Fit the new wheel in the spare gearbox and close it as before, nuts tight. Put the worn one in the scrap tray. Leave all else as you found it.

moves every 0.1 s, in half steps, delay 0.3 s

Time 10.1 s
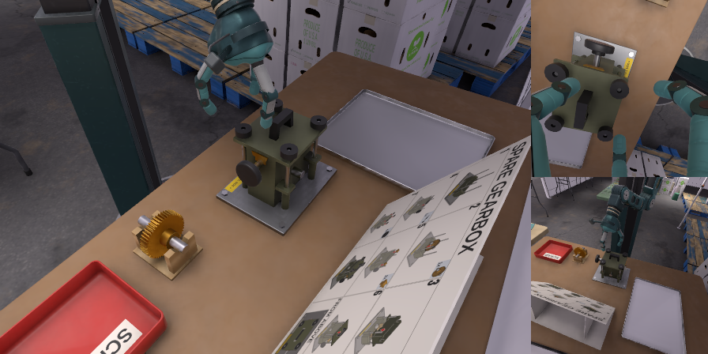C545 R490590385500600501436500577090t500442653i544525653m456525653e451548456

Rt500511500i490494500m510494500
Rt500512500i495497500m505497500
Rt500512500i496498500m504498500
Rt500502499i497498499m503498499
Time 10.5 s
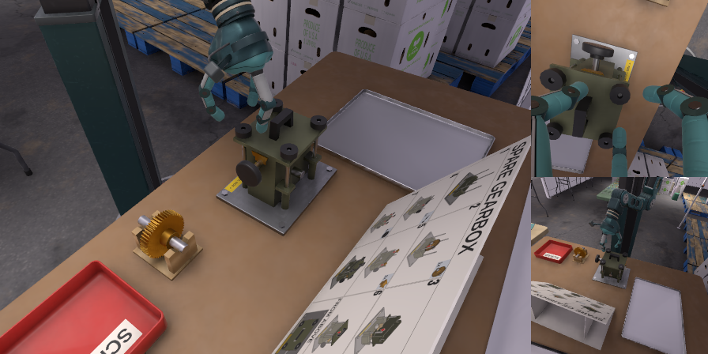C545 R490592384500600500437500577065t500452653i532519653m468519653e451548456

Rt500508498i488493496m512493496
Rt500502500i498499500m502499500
R500508500t500504501
R500516500t500503501
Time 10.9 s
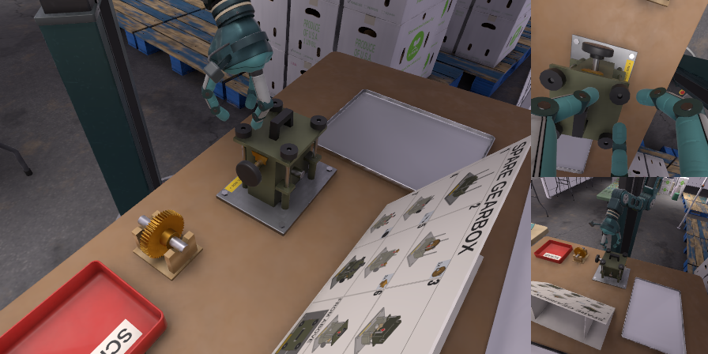C545 R490592384500600500437500577049t500462652i527515652m473515652e451548456

R500522500t500505500
R500524500500502500500t500509497i490494496m510494496
R500522500t500502500i501500500m499500500
R500522500
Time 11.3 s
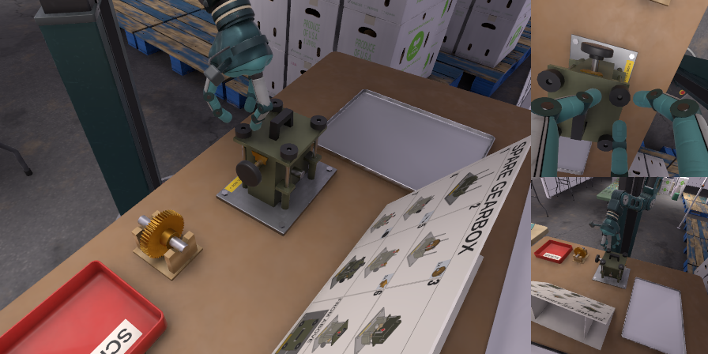C545 R490594384500600500437500577043t500468653i525514653m475514653e451548457

R500522500
R500522500500502500500
R500514500
hold
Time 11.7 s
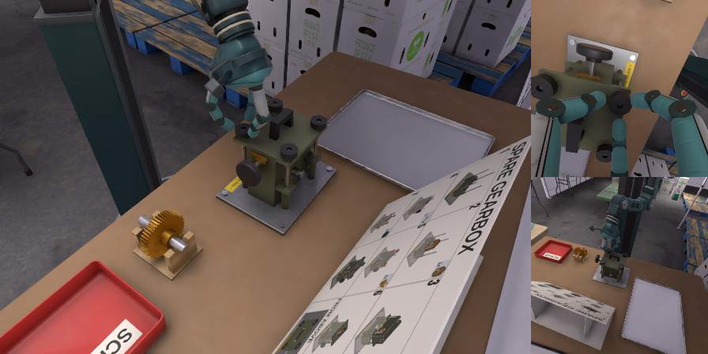C545 R490599384500600500437500578040t500471652i524514652m476514652e451549457

hold
hold
hold
hold
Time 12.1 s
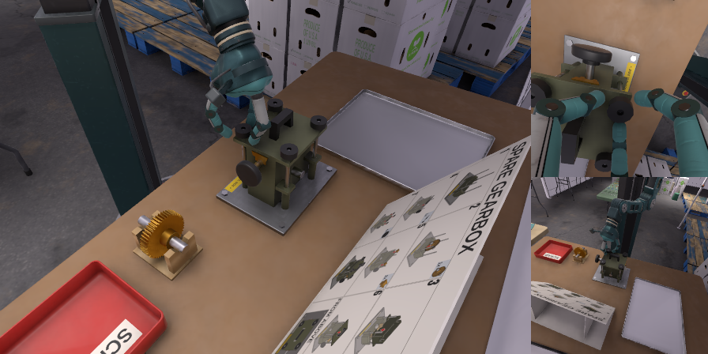C545 R490602384500600500438500578042t500471653i525515653m475515652e451549457

Rt500505500i496498500m504498500
Rt500511500i491495500m509495500
Rt500509497i489494496m511494496
Rt500525487i469482481m530482481
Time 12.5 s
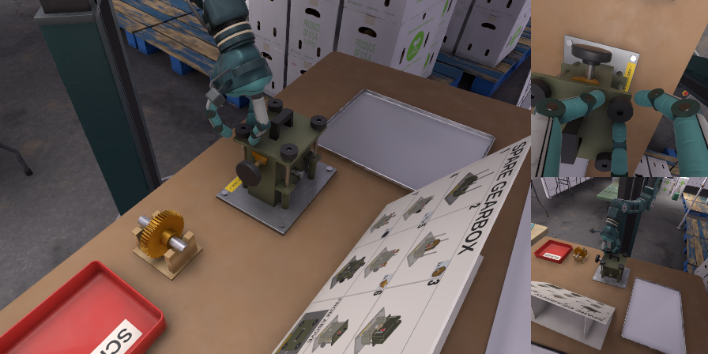C545 R490602384500600500438500578042t500471653i525515653m475515652e451549457

Rt500531480i462478469m538478469
Rt500527485i467481476m532481477
Rt500527484i467481475m532481476
Rt500528483i466480474m533481475
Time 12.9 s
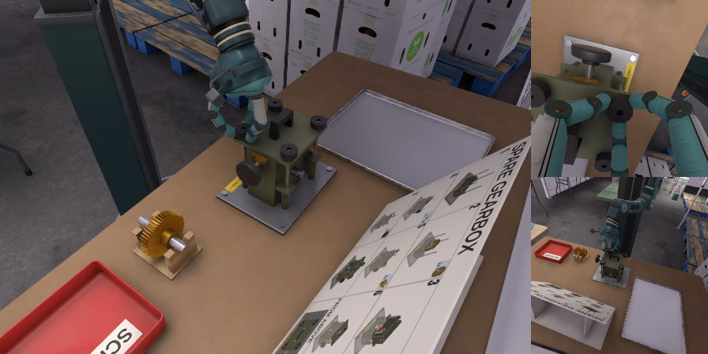C545 R490602384500600500438500578024t500480651i518510651m483510651e450549457

Rt500529483i465480473m534480474
Rt500530482i464479472m535480473
Rt500533478i461477466m538478467
Rt500535476i460476463m540477464
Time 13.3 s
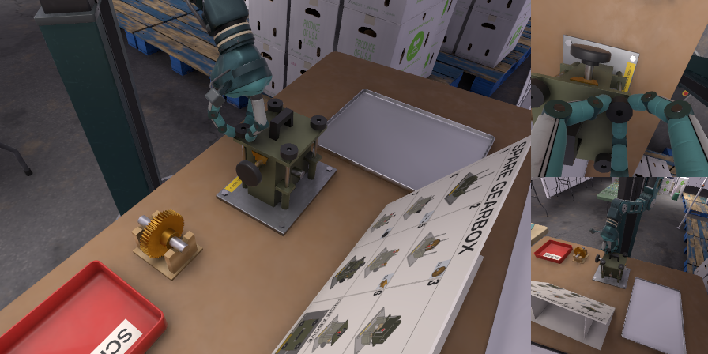C545 R490602384500600500438500579023t500480651i518510651m483510651e450549457

R502498500500494500500t500537473i457475458m542475459
R502498498500482498500
R502498498500472498500
R502498500500468500500
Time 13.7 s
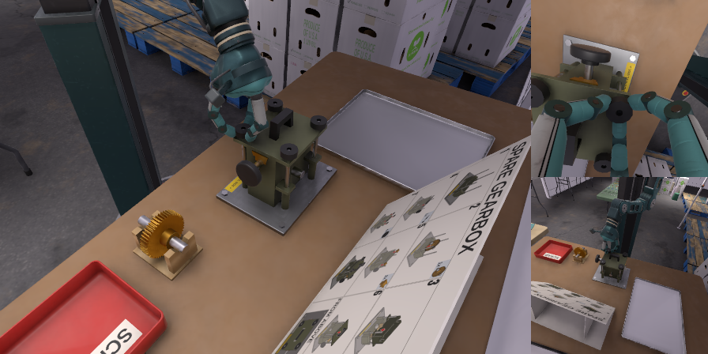C545 R490602384500600500438500578022t500480651i517510651m484509650e450549457

R502498500500468500500
R500498500500468500500
R500498500500466500500
R500498500500466500500
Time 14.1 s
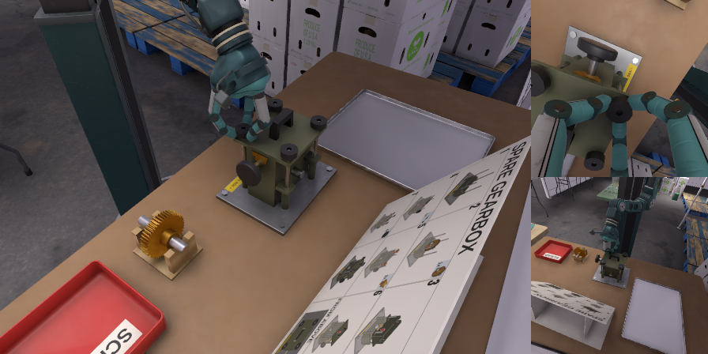C545 R490602384500600500423500564022t500480651i517510651m484509650e450548456

R500498500500468500500
R500498500500470500500
R502498500500474500500
R502498500500486500500i458474459m541475460
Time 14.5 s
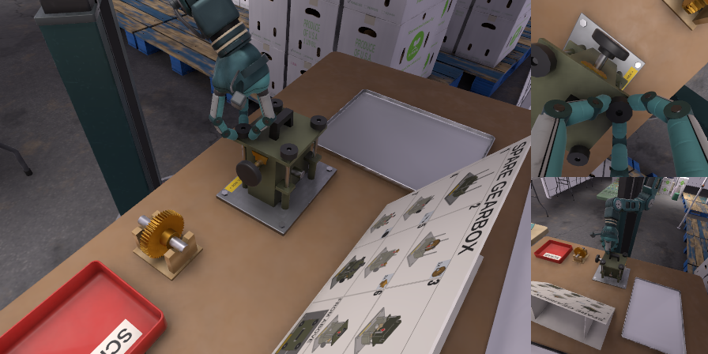C545 R490602384500600500410500543022t500480651i517510651m484509650e451548454

Ri458474459m541475460
Ri458474459m541475460
Ri458474459m541475460
R502498500502496500500i458474459m541475460
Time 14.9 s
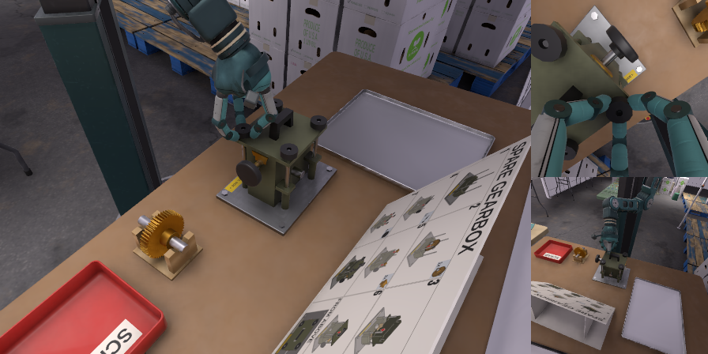C545 R490602384500600500404500529022t500480651i517510651m484509650e451548452

R500496500502488500500i458474459m541475460
R500496502500482500500i458474459m541475460
R500496502500480500500i458474459m541475460
R500496500500478500500i458474459m541475460
R500494500500478500500i458474459m541475460
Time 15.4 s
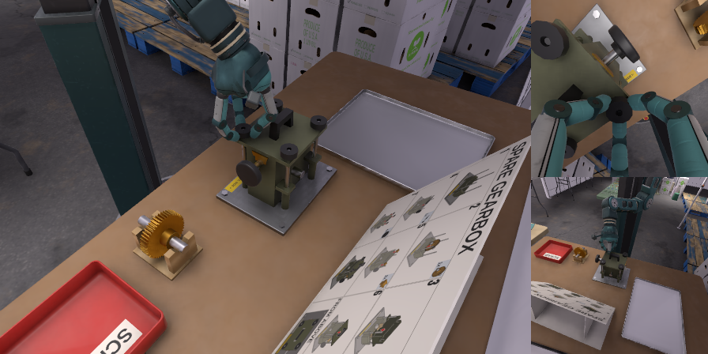C545 R490602384500600500403500523022t500480651i517510651m484509650e451548451

R500494500500482500500i458474459m541474460
Ri458474459m541474460
R500494500500498500500i459474459m541474460
Ri459474459m541474460
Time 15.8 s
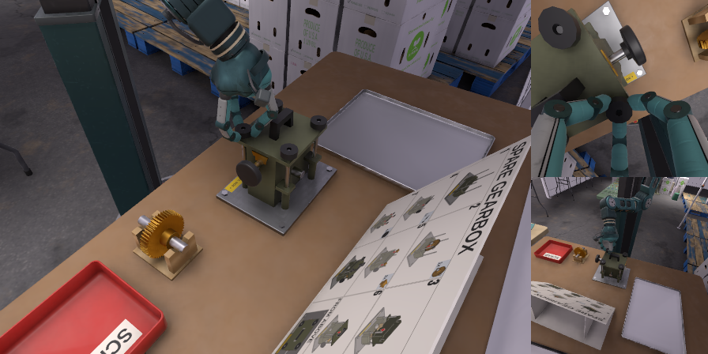C545 R490602384500600500400500507022t500480651i517510651m484509650e452547448

Ri459474459m541474460
R500494500500494500500i459473459m541474460
R500494500500478500500i459473459m541474460
R500494500500464500500i459473459m541474460
R500494500500458500500i459473459m541474460
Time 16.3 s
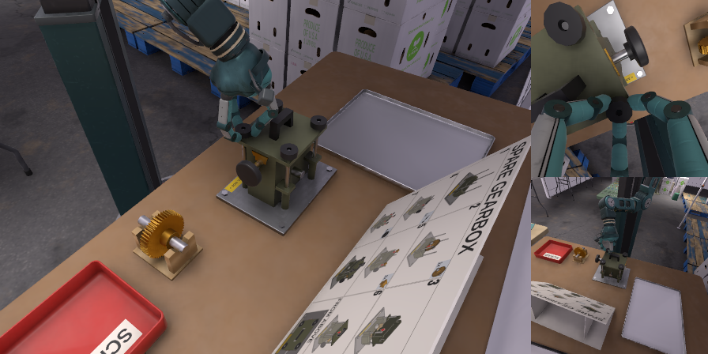C545 R490602384500600500400500504022t500480651i517510651m484509650e452547448

R500494500500458500500i459473459m541474460
R502494500500460500500i459473459m540474460
R502492500500460500500i459473459m540474460
R502492500500458500500i459473459m540474460
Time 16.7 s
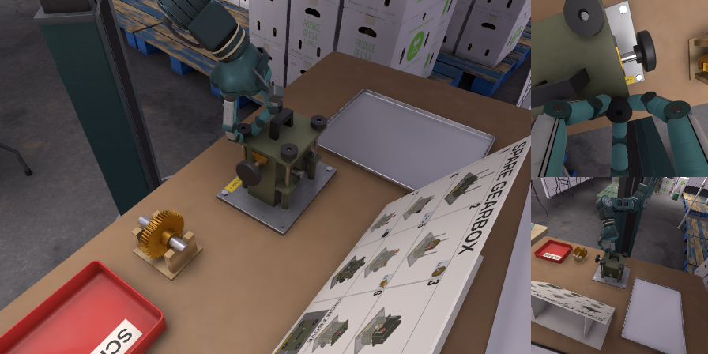C545 R490602384500600500403500477022t500480651i517510651m484509650e453545443

R502494500500458500500i459473458m540474459
R500494500500460500500i459473459m540474460
R502494502500460500500i459473459m540474460
R502494502500458500500i459473459m540474460
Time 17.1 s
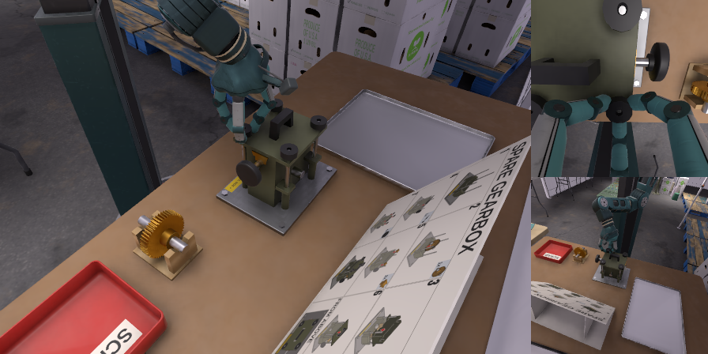C545 R490602384500600500414500448022t500480651i517510651m484510650e455544438

R500494500502466500500t500538473i459473459m540474460
R502494502502482500500i459473459m540474460
Rt500537474i459473459m540474460
R500494502t500538473i459473459m540473460
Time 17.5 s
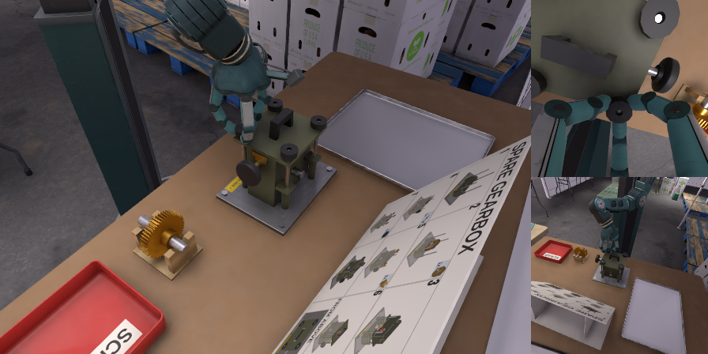C545 R490602384500600500434500425022t500480651i517510651m484509650e457542433

Ri459473459m540473460
Rt500525486i472481479m528481480
Rt500505498i494496498m505496498
Rt500499500i501500500m499500500
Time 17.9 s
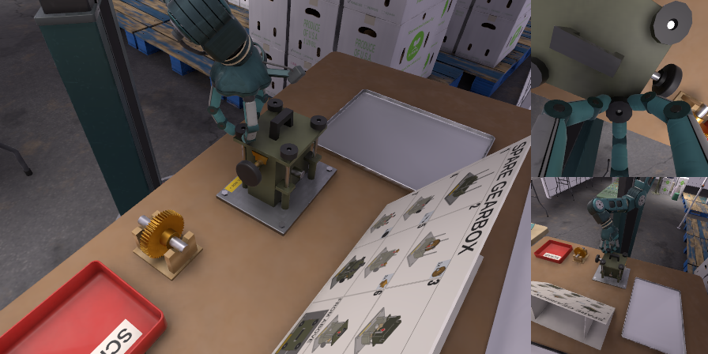C545 R490602384500600501438500422022t500480651i517510651m484509650e457541433

Rt500499500
Rt500499499i501500499m499500499
Rt500498499i501500499m499500499
hold
Ri501500499m499500499
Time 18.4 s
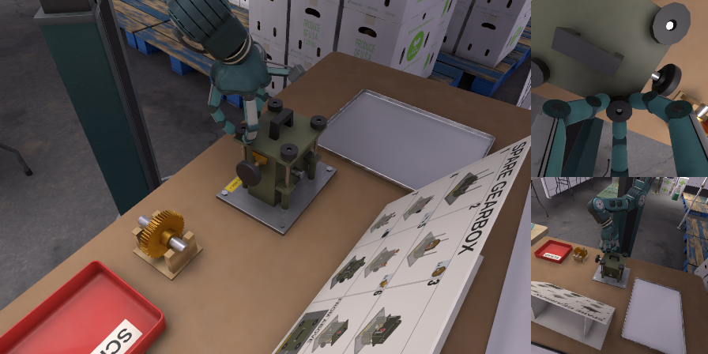C545 R490601384500600500438500422028t500478651i520511652m481511652e458541433

R500496502500506500500
R498488502500520500500
R498484502500542500500t500501500
R498490502500570500500t500500501i501500501m499501501
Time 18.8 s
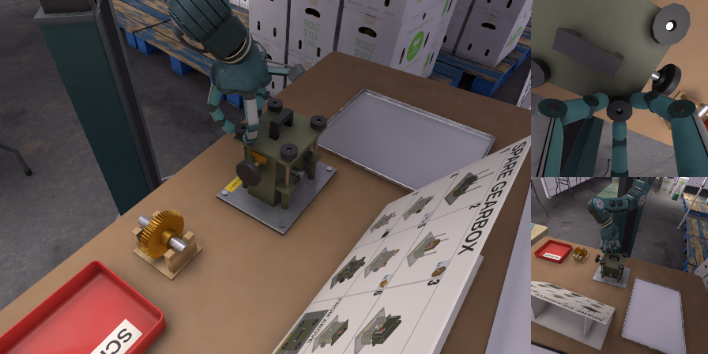C545 R490601384500600501437500422031t500476651i521512651m480512651e457541433

R498498500498590500500t500498501i502501501m498501501
R500500500498598500500t500497501i502501501m497502501
R500500502500600500500t500497501i502501501m497501501
R500500502500600500500m498501501
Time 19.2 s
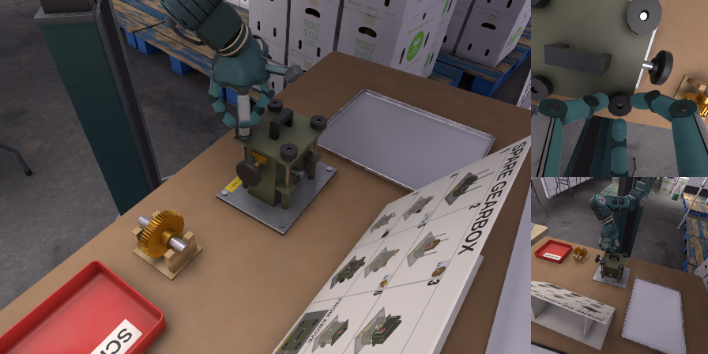C545 R490599384500600500411500454032t500476651i521512651m479512651e454545441

R500500500500598500500
R502500500498598500500
R502506502498590500500
R502516502498564500500
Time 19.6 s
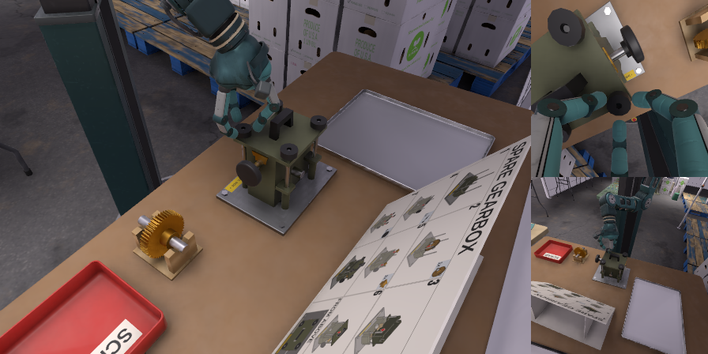C545 R490599384500600501404499528037t500473652i523513652m476514652e451548452

R500520500498538500500
R500512502
R500502502500504500500
R500500500
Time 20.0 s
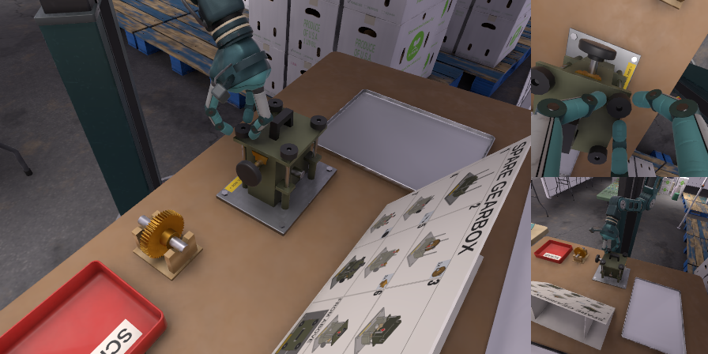C545 R490601384500600500435500576038t500473652i523513652m476514652e450549457

hold
Rt500504500i497498500m503498500
Ri496498500
Rt500504500m504498500
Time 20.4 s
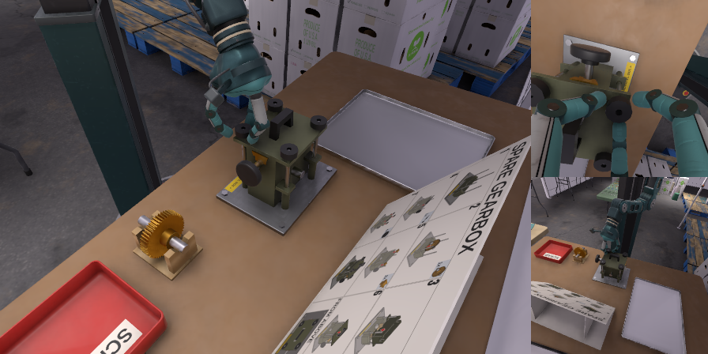C545 R490602384500600500438500579038t500473652i523513652m476514652e450549458

Rt500504500i496498500m504498500
Rt500504500i496498500m504498500
Rt500499500i496498500m504498500
R500498500500494500500t500512494i485491492m515491492
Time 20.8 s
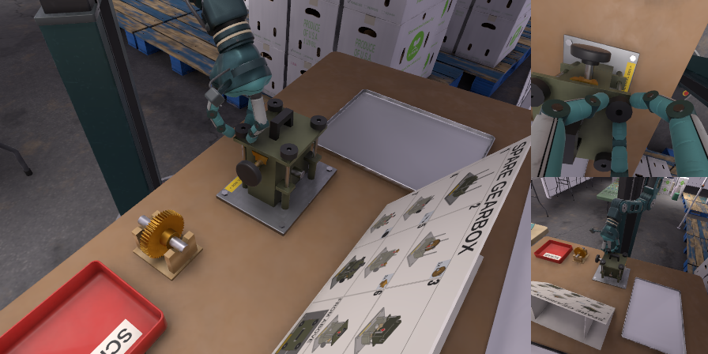C545 R490602384500600500438500578029t500477652i520511652m480512652e450549458

R500496500500480500500t500527485i468482477m532482477
R500494498500462500500t500530483i466480473m534481474
R500492498500446500500t500534479i462478467m537479468
R500492498500434500500t500534478i462478466m537478467
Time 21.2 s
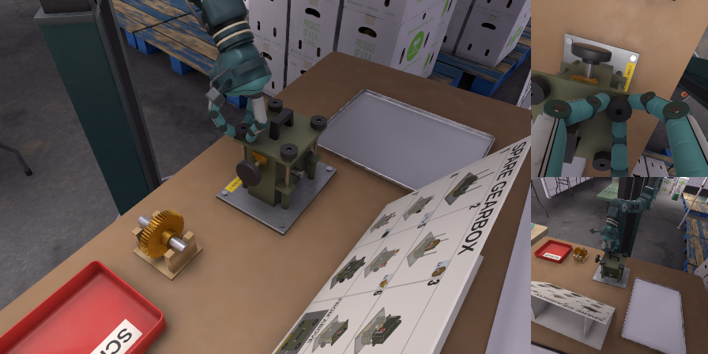C545 R490602385500600500433500574023t500479652i517510652m483510651e450549457

R500492498500430498500i462478467m537479468
R502494500500430498500t500534479i463478468m536479469
R502494500500428500500
R502494500500428500500
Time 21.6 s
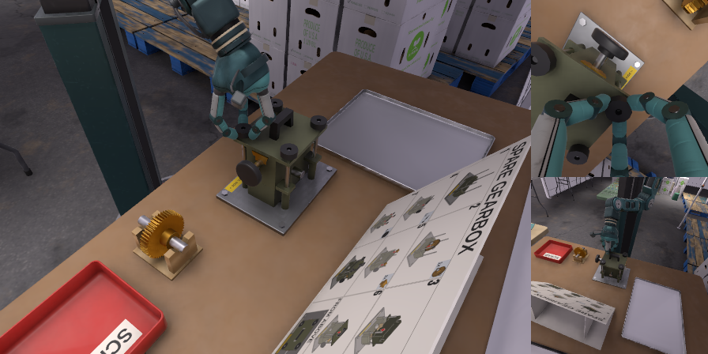C545 R490602384500600500407500536022t500479651i516509651m484509651e451548453

R502494500500428500500t500533480i464479469m536479470
R502494500500430500500
R502494502502430500500
R502494502502430500500t500532480m535479471
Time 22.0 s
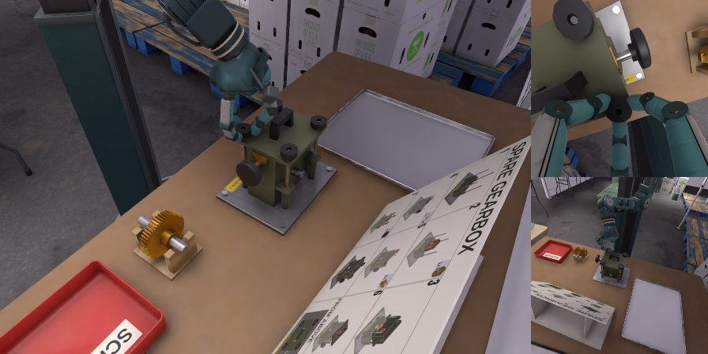C545 R490602384500600500402500482022t500479652i516509651m484509651e453546445

R502494502500430502500
R502494502500440502500
R502494504500466500500
hold
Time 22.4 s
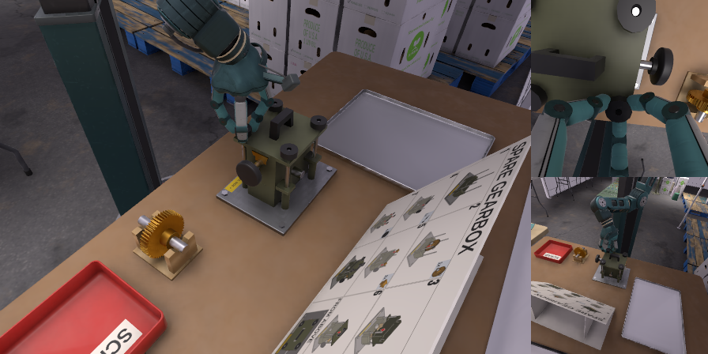C545 R490602384500600500425500434022t500479652i516509651m484509651e456543436

hold
Rt500528483i468481475m531482476
Rt500513494i485491492m514491492
Rt500499500i500500501m500500501
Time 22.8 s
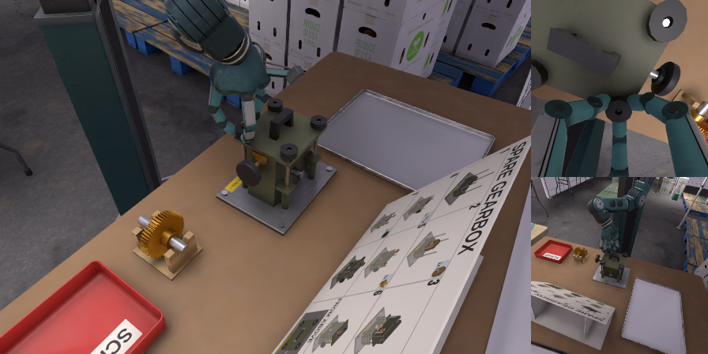C545 R490601384501600500435500424022t500479651i516509651m484509651e457542434

Rt500499500i501500500m499500500
Rt500498499i501501499m499500499
R500498502t500498500i501500499m500500499
Rt500496500i503502499m498501499
Ri505503500m496502500
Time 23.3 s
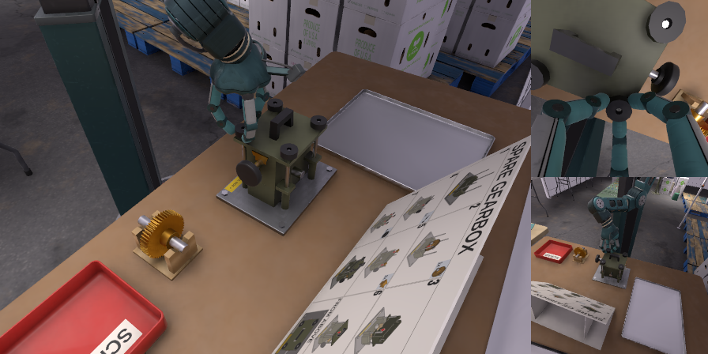C545 R490601384501600500435500424028t500477652i519511653m481511653e457542434

Ri505503500m495503500
Ri503502500m497502500
R498500502500502502500t500499500m499501500
R498494502500514502500
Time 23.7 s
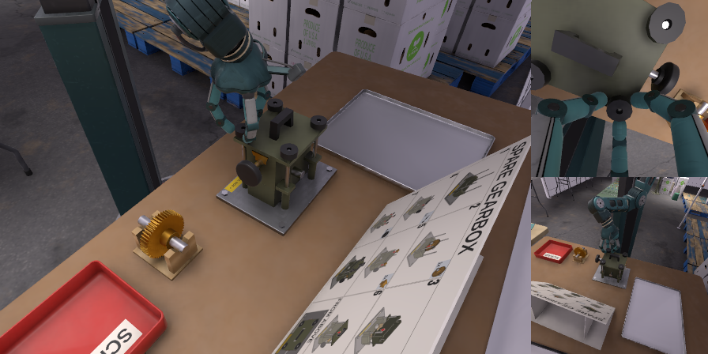C545 R490601384501600500435500424036t500473652i523513652m477513652e457542434

R500486500500528500500t500499501
R500488498500556500500
R500494500500582500500
R500498502500594500500
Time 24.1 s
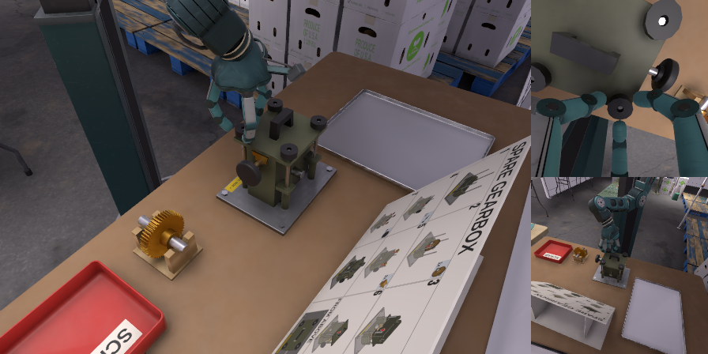C545 R490599384500600500427500431039t500472652i524514652m476514652e456542435

R498500502500596500500
R500500502498596500500
R502500502498596500500
R500500502498596500500
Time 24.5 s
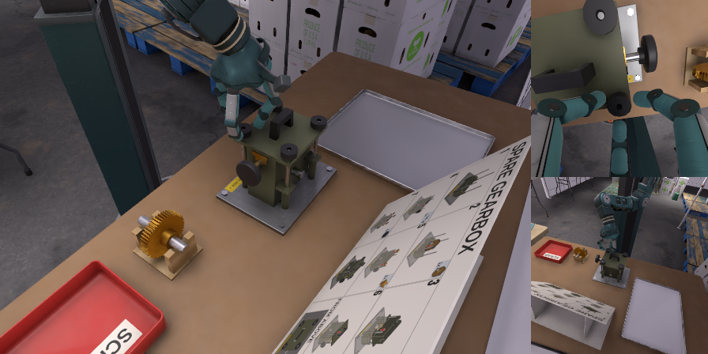C545 R490598384499600501400499492039t500472653i524514652m476514652e453546445

R498500500498594500500
R500510500498576498500
R502520500498550498500
R500518500500526500500
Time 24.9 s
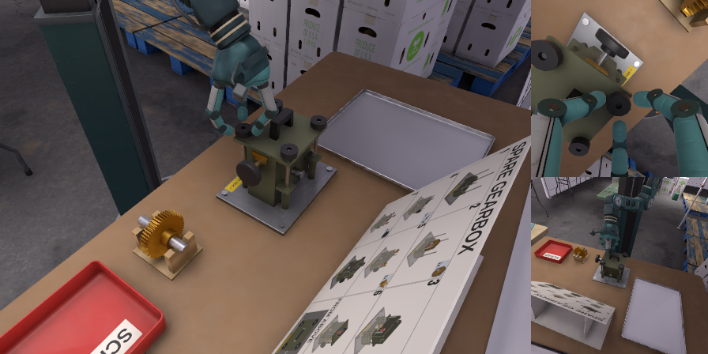C545 R490598384499600501421499561039t500472653i524514652m476514652e451548455

R500506500500510500500
hold
hold
Rt500502500
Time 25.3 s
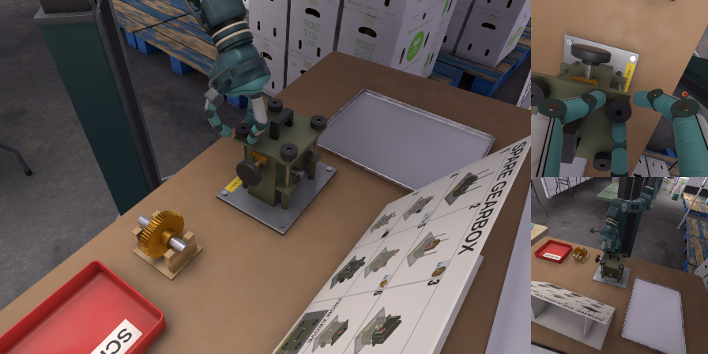C545 R490601384500600500438500579039t500472653i524514652m476514652e450549458

Rt500506500i495497501m505497501
Ri492495501m508495501
Rt500506500i496498500m504498500
Rt500501500i495497500m505497500
Rt500511495i488493493m513492493
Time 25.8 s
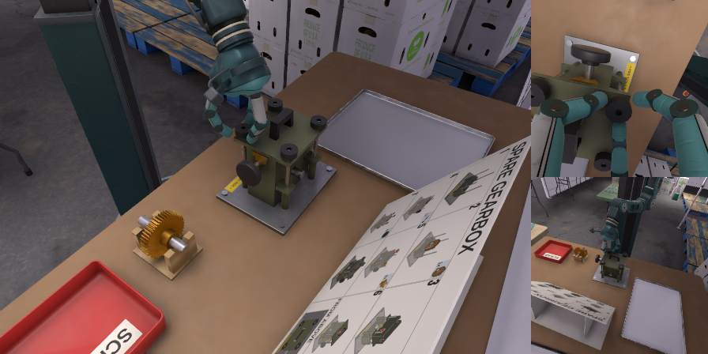C545 R490601384500600500438500578031t500476653i521512653m479512653e450549458

Rt500523488i473485483m528484482
Rt500529483i467481475m534480474
R498498500500498500500t500522488i474485483m526485482
R498496500500488500500t500521489i475485483m525485483
R498492500500472500500t500524487i471483479m529483479
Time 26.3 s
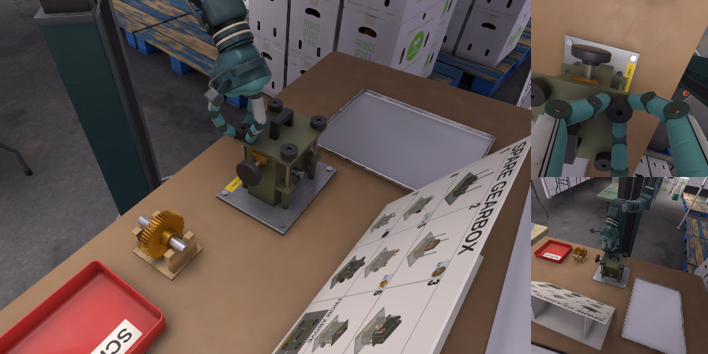C545 R490602384500600500438500578024t500479652i517510652m483510652e450549458

R498492500500454500500t500528484i467481474m533481474
R498492500500438500500t500531481i464479470m536479470
R498492500500430500500
R496492500500428500500
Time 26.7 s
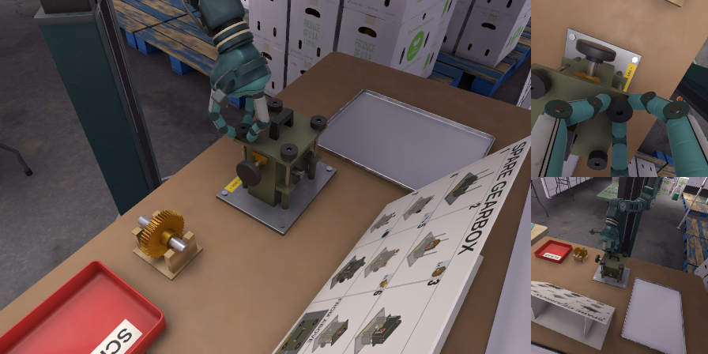C545 R490602384500600500423500564024t500480652i517510652m483510652e450548456

R496492500500428498500t500530482m535480471
R498492500500428498500
R498492500500428500500
R498492500500428500500
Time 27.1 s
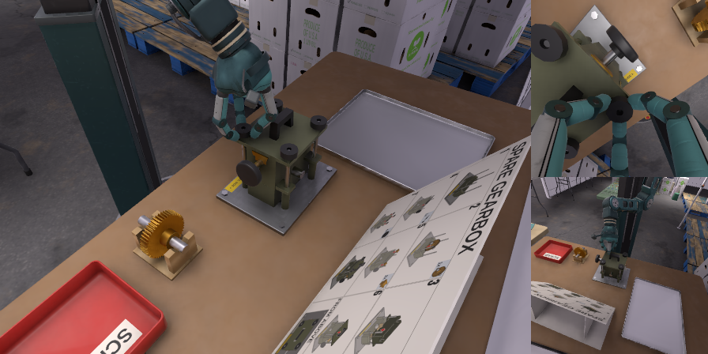C545 R490602384500600500401500516023t500480652i517510652m483510652e452547450

R498492500502430500500
R498492500502430500500
R498492500500430500500
R498492500500432500500
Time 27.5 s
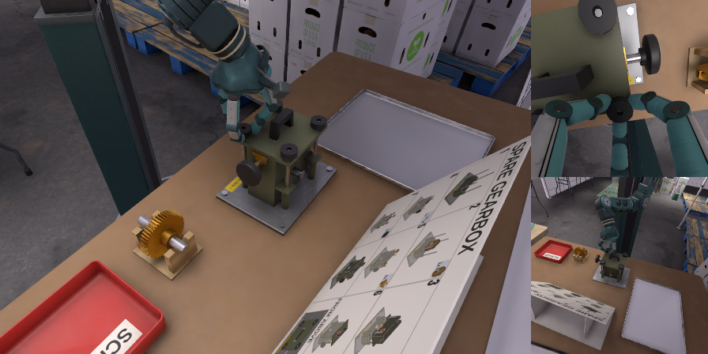C545 R490601384500600500407500462023t500480652i518510652m483510652e454545441

R498492500502454500500
hold
R498492500500498500500
hold
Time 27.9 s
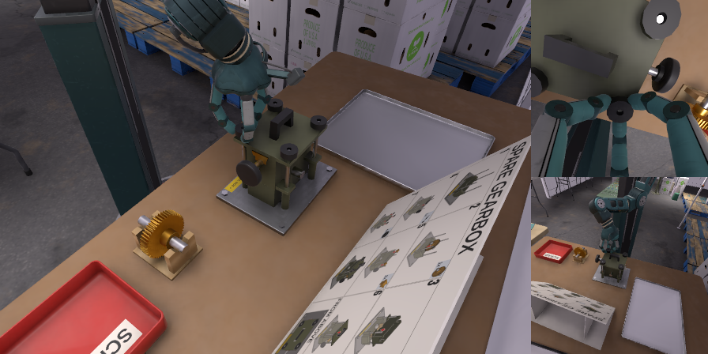C545 R490601384500600500434500425023t500480652i518510652m483510652e457542434

Rt500525486i468481477m531483478
Rt500511495i485491492m514492492
Rt500499500i500500501m500500501
Rt500499500i501500500m499500500
Rt500499499i501501499m499501499
Rt500499499i501501499m499501499
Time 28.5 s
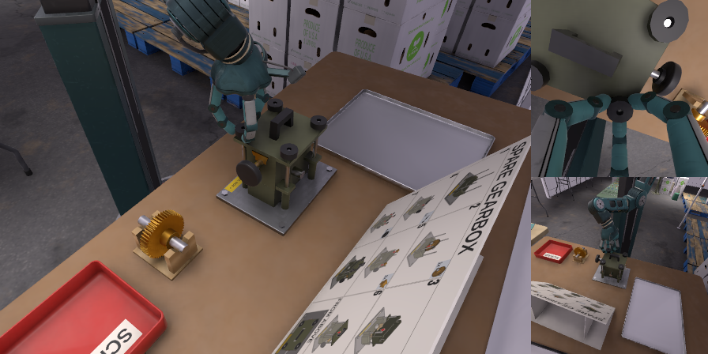C545 R490601384500600500435500424026t500479652i518511653m482510652e457542434

Rt500497499i504502499m496502499
Rt500495500i504503500m495503500
hold
Rt500498501
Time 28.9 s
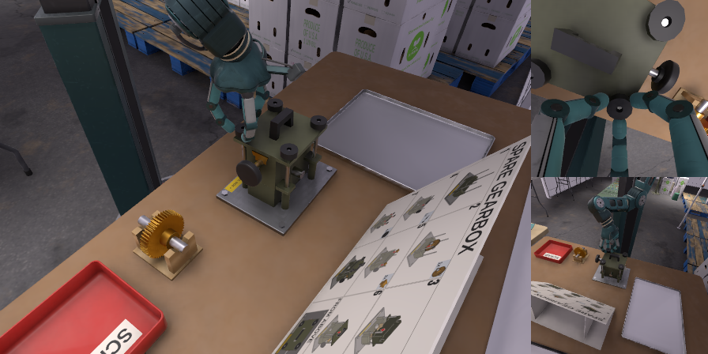C545 R490600384500600500435500424031t500476651i521512652m480511652e457542434

R500500502
R500494500500512500500
R500486500500528500500
R500488500500556500500
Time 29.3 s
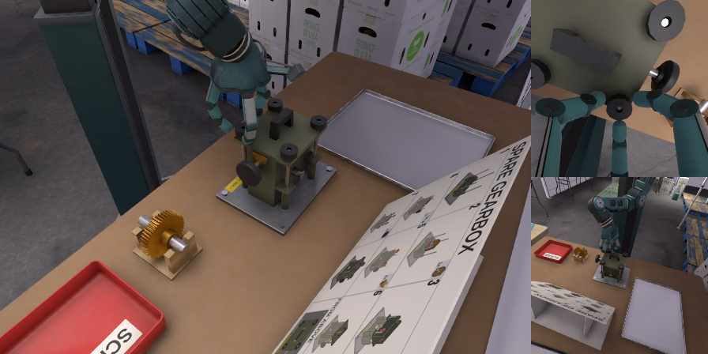C545 R490600384500600500435500424039t500472652i524514652m476514652e457542434

R500494500500582500500
R500498502500594500500
R500500502498596500500
R500500502498598500500
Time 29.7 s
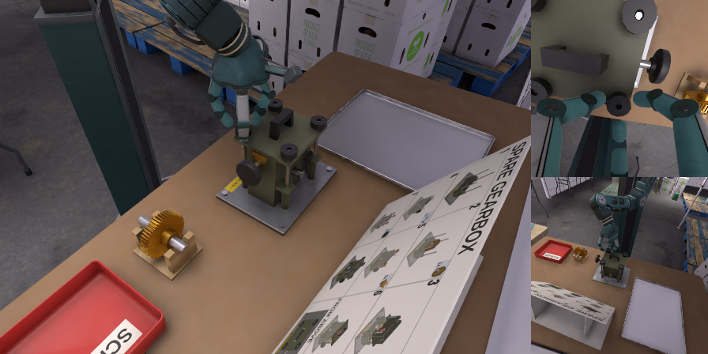C545 R490598384500600501410500456039t500472652i524514652m476514652e454544439

R500500502498596500500
R500500502500596500500
R500502500500596500500
R502510500498576500500
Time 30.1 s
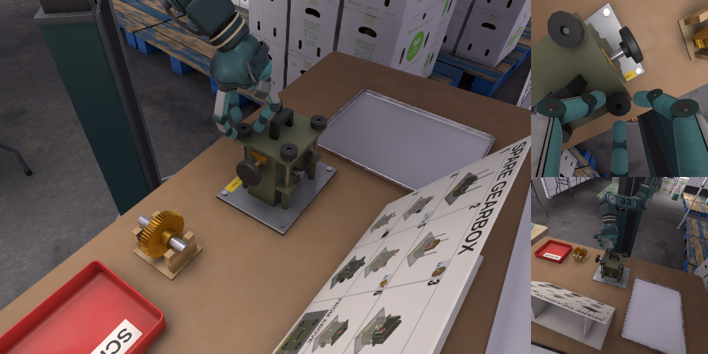C545 R490598384500600500404499528039t500472652i524514652m476514652e451548451

R504518500498550498500
R502516502498526500500
hold
hold
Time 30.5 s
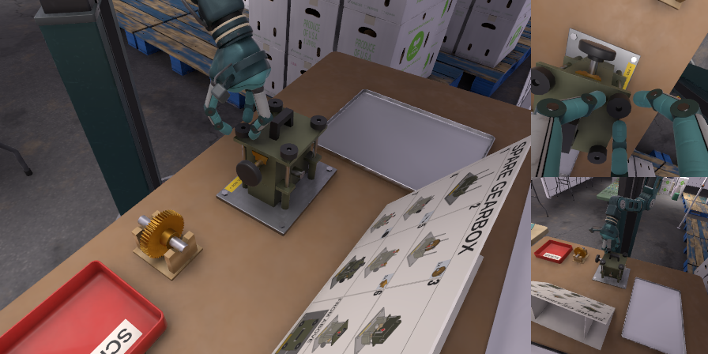C545 R490600384501600500435500576039t500472652i524514652m476514652e450549457

R500500500
Rt500501500i499499500m501500500
Rt500505500i496498500m505497500
Rm508495500
Rt500505500i496498500m503498500
Rt500505500i496498500m504498500
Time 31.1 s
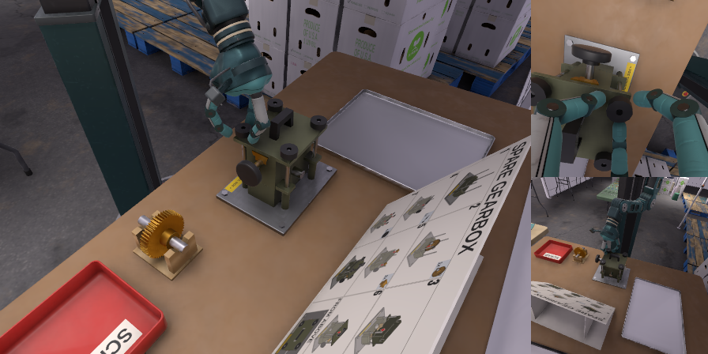C545 R490601384500600500438500578038t500473652i524514652m476514652e450549458

Rt500499500i496498500m499500500
Rt500504498i496497498m504497498
R500498500500488500500t500520490i476486486m524486486
R500494500500472500500t500530483i466481474m534480474
R500492500500454500500t500531482i465480472m535480472
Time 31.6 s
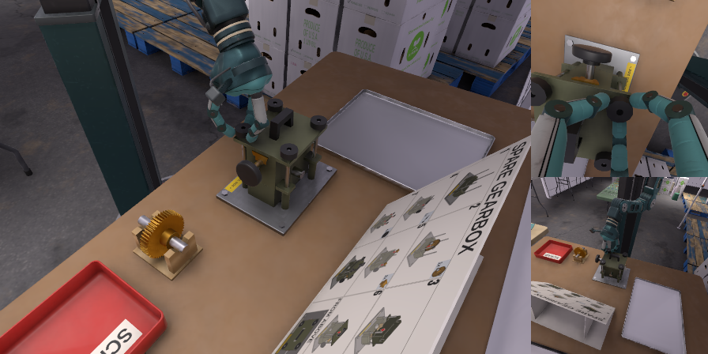C545 R490601384500600500438500578029t500477653i519511653m481511653e450549458

R500494500502438500500t500533479i463478468m537478468
R498494502500430498500t500534477i461477465m540477464
R498492502500430498500t500535476i460477463m541476462
R500494502500430500500t500535477i460477464m541476463
